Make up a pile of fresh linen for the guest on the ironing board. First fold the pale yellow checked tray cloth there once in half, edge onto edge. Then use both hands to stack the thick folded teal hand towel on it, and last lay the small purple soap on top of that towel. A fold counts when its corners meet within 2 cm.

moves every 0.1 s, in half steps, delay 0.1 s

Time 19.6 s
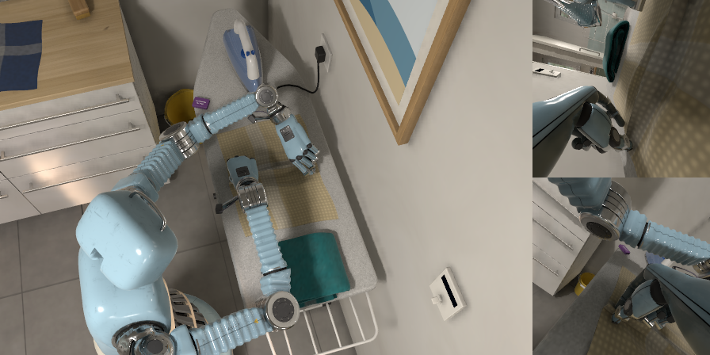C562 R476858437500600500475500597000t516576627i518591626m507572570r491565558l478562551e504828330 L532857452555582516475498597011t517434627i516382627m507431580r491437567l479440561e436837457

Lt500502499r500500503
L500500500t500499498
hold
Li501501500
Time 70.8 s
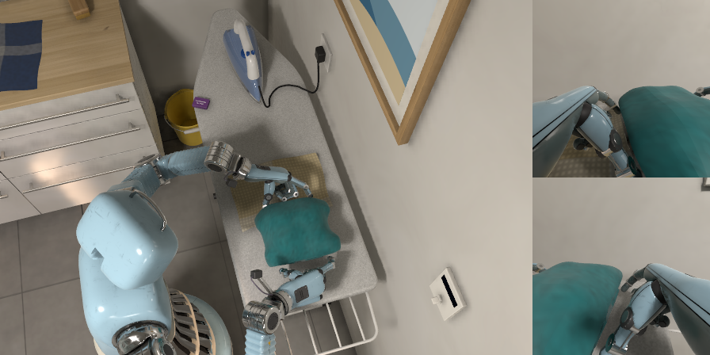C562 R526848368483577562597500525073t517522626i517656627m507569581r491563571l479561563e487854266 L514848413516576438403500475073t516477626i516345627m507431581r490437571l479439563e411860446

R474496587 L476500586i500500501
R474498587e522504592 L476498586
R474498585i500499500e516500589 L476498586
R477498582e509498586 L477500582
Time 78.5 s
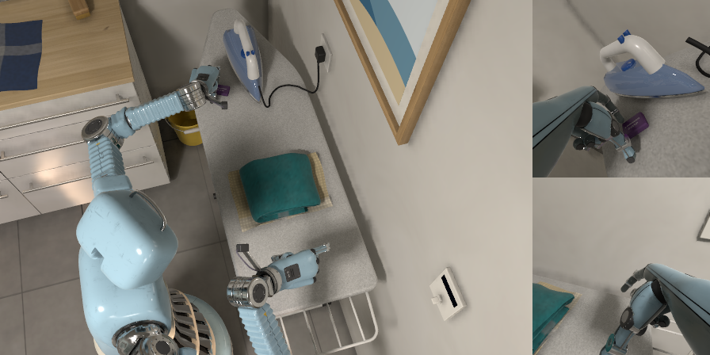C562 R521825367487587548597500525073t516522626i517656628m507569581r491563571l479561563e506835280 L458854518500600501484501401031t516448628i516372629m507431582r491437572l479440563e381831459

L516496512500502500500i500502499
L509500507i499502499
hold
hold
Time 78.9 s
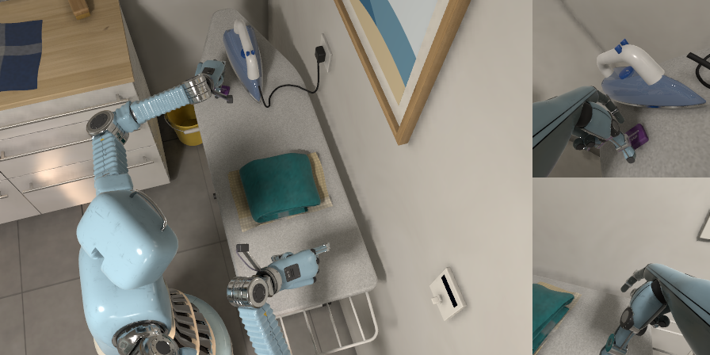C562 R521825367487587548597500525073t516522626i517656628m507569581r491563571l479561563e506835280 L461852521500600500483500402030t516448628i517373628m507431582r491437572l479440563e384828461

hold
hold
L500506498
L500516498
L500522498
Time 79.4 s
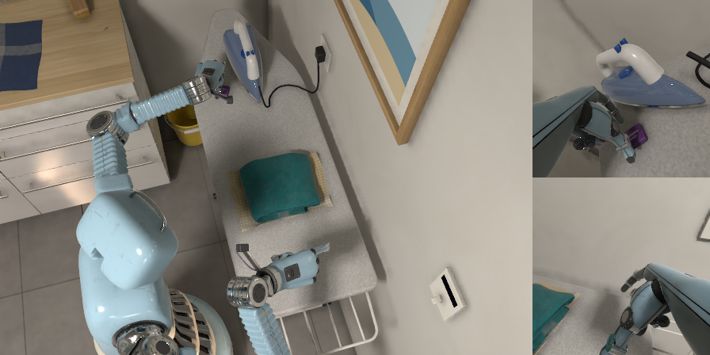C562 R521825367487587548597500526073t516522626i517656628m507569581r491563571l479561563e506835280 L461853520500600500483500402030t516448628i516374628m507431582r491437572l479440563e384828461

L500522500
L502518500
L500512498
hold
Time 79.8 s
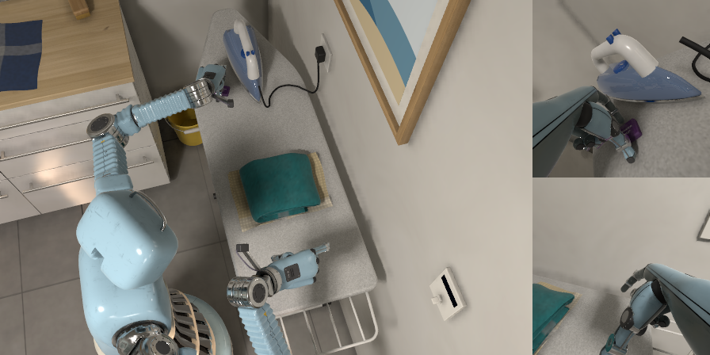C562 R521825367487587548597500525073t516522626i517656628m507569581r491563571l479561563e506835280 L462858520500600500482500402030t516448628i516374628m507431582r491437572l479440563e384830460

hold
L500500500
hold
Lt500495500i500506500
Lt500489499i500512500
Li500512500
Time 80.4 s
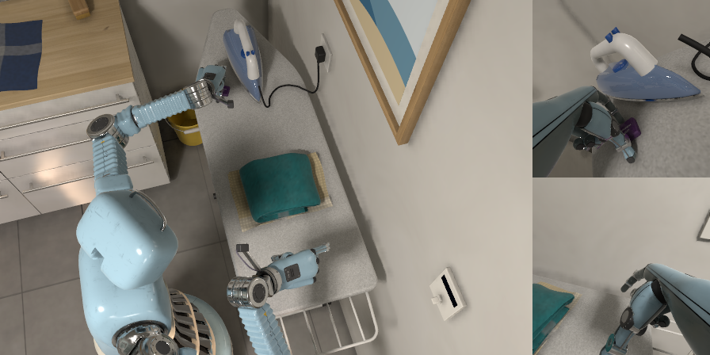C562 R521825367487587548597500525073t516522626i517656628m507569581r491563571l479561563e506835280 L462858520500600500483500402029t516448628i516375628m507431582r491437572l479440563e384831460

Lt500490499i501511500
Lt499491499i500505500
Lt499501500i500501500
Lt499496500i501507499m501501498r500500498l501500499
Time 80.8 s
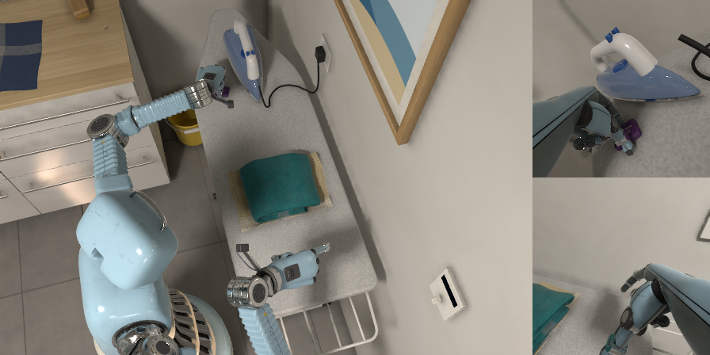C562 R521825367487587548597500525073t516522626i517656628m507569581r491563571l479561563e506835280 L462858520500600500483500402013t517438627i516387628m506431582r491437572l479440563e384831460

Lt500490499i503516497m501501496r500501496l501500496
Lt500483498i503521495
Lr500500496l501500496
Lt500483497i503520495m500501496r500500496l501500497
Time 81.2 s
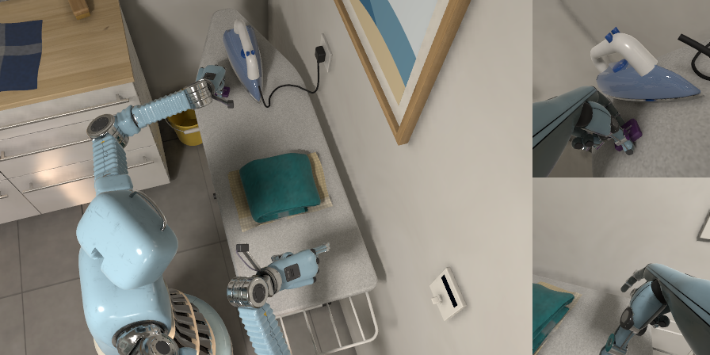C562 R521825367487587548597500525073t516522626i517656628m507569581r491563571l479561563e506835280 L462858520500600500483500402011t517437628i517389627m507431581r491438569l480439560e384831460

Lr500500496l501500497
Lt499488498i502516497r499500496l500500497
L500496500t500485498i502519496m501501496r499500496l500500497
L500484500i502520496m501501496r499500496l500500497
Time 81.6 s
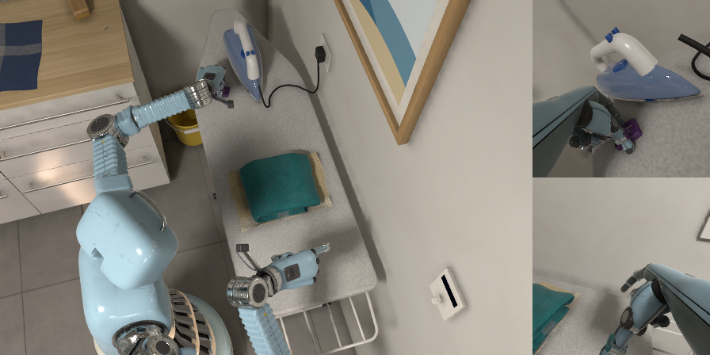C562 R521825367487587548597500525073t516522626i517656628m507569581r491563571l479561563e506835280 L462858520500600500483500402010t517436627i517389627m506431580r491438564l480439556e384831460

L500466500l500499497
L500448498t499488498i502517496r500499497l500499497
L501436496t499492498i502513497
L506424489t499494499i502510498r500498498l500499498e514458516
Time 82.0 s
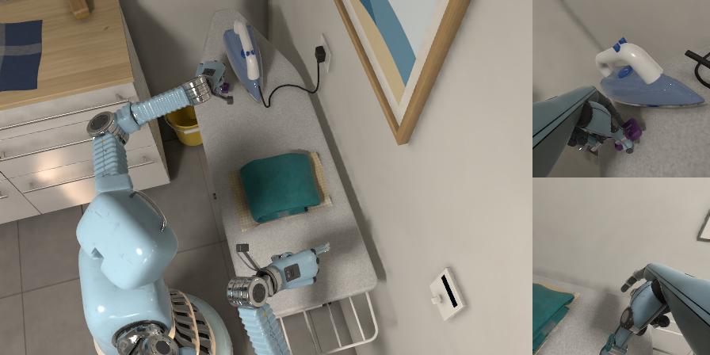C562 R521825367487587548597500525073t516522626i517656628m507569581r491563571l479561563e506835280 L462852520500600500483500402009t518436628i516388627m507432580r491438560l478438552e385828461

L513418476500502500500t499493499i502511498r499498499
L524434457500514500500t499487499i502516497m501501496r499498499l501500500
L532458440500526500500t499486498i502518496
L538478426500532502500l501500500
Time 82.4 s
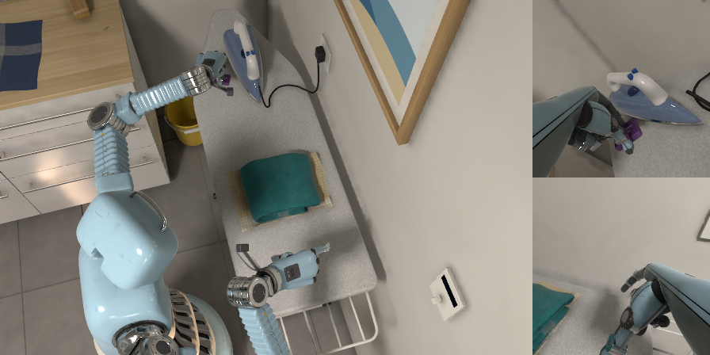C562 R521825367487587548597500525073t516522626i517656628m507569581r491563571l479561563e506835280 L465836515500600500478501402010t518436627i517388627m507432580r490436558l478437551e387821464

L544488417498532502500t499486498i503519496
L548494412498532500500
L548498412498534500500t499487498e508496503
L548500412498534500500e512494504
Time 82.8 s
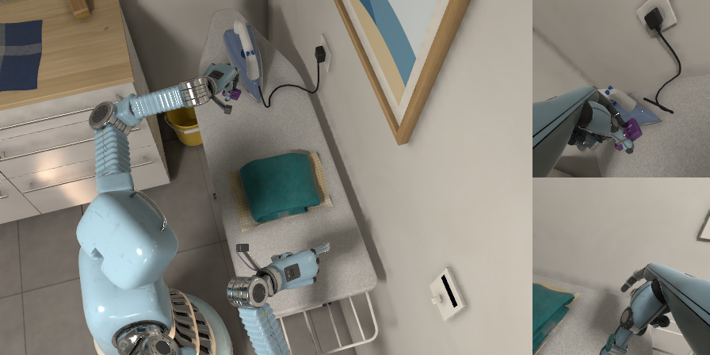C562 R521825367487587548597500525073t516522626i517656628m507569581r491563571l479561563e506835280 L474832497500600501456501410009t518436627i517388627m507432580r490436558l478437551e389821464

L549498410498534500500t499490498i502515497r500499499e513492506
L549496410498534498500t499486498i502519496
L549498410498532500500
L551498410498532500500
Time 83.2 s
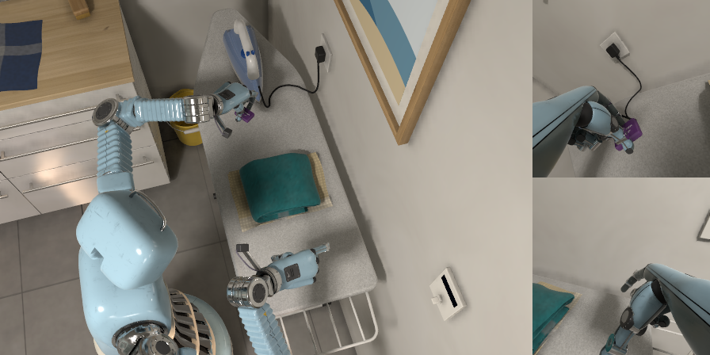C562 R521825367487587548597500525073t516522626i517656628m507569581r491563571l479561563e506835280 L484832478500600501435501424009t518436627i517388627m507432579r490436558l478437551e392818465

L551498410498534500500
L549498410498534498500t499487498
L549498410498534498500
L549498408498534500500
